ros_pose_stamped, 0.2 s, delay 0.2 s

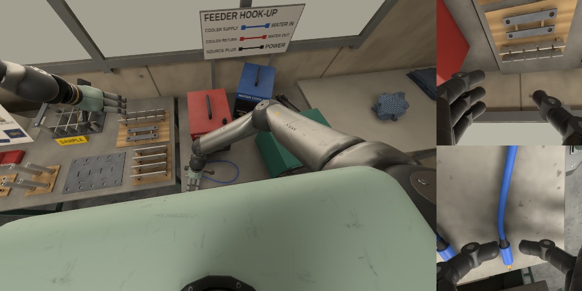R 346 96 12, -2 22 -98, -98 20 7, 21, tips 0 -20 129, 23 98 133, 0 19 131, -23 98 133. L 563 338 402, 48 -13 -87, 25 97 0, 59, tips 0 39 145, 23 -38 147, 0 -38 146, -23 -38 147. Base. Camera 117 -6 842, 44 -7 -90, -15 -99 0
right_pose: {position: {x: 0.3463, y: 0.0960, z: 0.0124}, orientation: {x: -0.624, y: 0.774, z: 0.093, w: 0.059}}
right_gripper: {position: 0.0209}
right_thumb: {thumb_x: 0.0000, thumb_y: -0.0200, thumb_z: 0.1288}
right_index: {index_x: 0.0230, index_y: 0.0977, index_z: 0.1335}
right_middle: {middle_x: 0.0000, middle_y: 0.0185, middle_z: 0.1307}
right_ring: {ring_x: -0.0230, ring_y: 0.0976, ring_z: 0.1335}
left_pose: {position: {x: 0.5627, y: 0.3383, z: 0.4023}, orientation: {x: 0.123, y: 0.958, z: -0.035, w: 0.257}}
left_gripper: {position: 0.0594}
left_thumb: {thumb_x: 0.0000, thumb_y: 0.0391, thumb_z: 0.1450}
left_index: {index_x: 0.0230, index_y: -0.0383, index_z: 0.1466}
left_middle: {middle_x: 0.0000, middle_y: -0.0380, middle_z: 0.1464}
left_ring: {ring_x: -0.0230, ring_y: -0.0376, ring_z: 0.1468}
base: {forward: 0.0000, left: 0.0000, turn_left: 0.000}

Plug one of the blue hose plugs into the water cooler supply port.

right_pose: {position: {x: 0.3724, y: 0.0838, z: 0.0401}, orientation: {x: -0.567, y: 0.818, z: 0.075, w: 0.067}}
right_gripper: {position: 0.0213}
right_thumb: {thumb_x: 0.0000, thumb_y: -0.0201, thumb_z: 0.1289}
right_index: {index_x: 0.0230, index_y: 0.1024, index_z: 0.1288}
right_middle: {middle_x: 0.0000, middle_y: 0.0192, middle_z: 0.1307}
right_ring: {ring_x: -0.0230, ring_y: 0.1022, ring_z: 0.1291}
left_pose: {position: {x: 0.5626, y: 0.3383, z: 0.4023}, orientation: {x: 0.123, y: 0.958, z: -0.035, w: 0.257}}
left_gripper: {position: 0.0598}
left_thumb: {thumb_x: 0.0000, thumb_y: 0.0391, thumb_z: 0.1448}
left_index: {index_x: 0.0230, index_y: -0.0380, index_z: 0.1466}
left_middle: {middle_x: 0.0000, middle_y: -0.0377, middle_z: 0.1461}
left_ring: {ring_x: -0.0230, ring_y: -0.0378, ring_z: 0.1468}
base: {forward: -0.0001, left: 0.0001, turn_left: 0.000}
